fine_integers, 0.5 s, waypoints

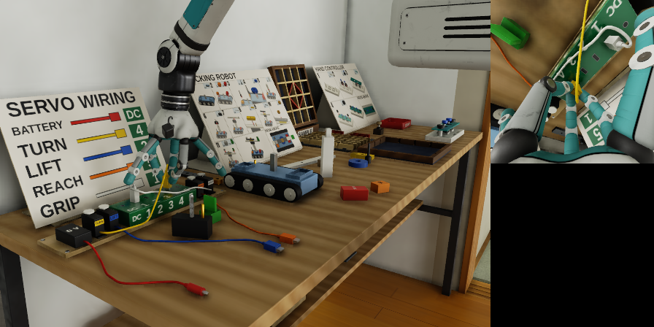R 680 204 67, 4 10 -99, 100 -2 4, 6, tips 0 -10 144, 110 -36 130, 8 14 147, -5 3 142, -111 -36 130. Base. Camera -129 661 342, 75 -61 -26, -64 -77 0
67995,20413,6687,-22100,-21656,-1520,588,0,-1039,14390,11050,-3561,13006,785,1438,14679,-496,346,14166,-11145,-3638,12967,0,0,0

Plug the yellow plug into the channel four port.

67990,20458,6367,-22089,-21659,-1499,50,0,327,13559,11166,-3591,12894,-143,-230,13625,108,-113,13716,-11166,-3654,12947,-7,23,6
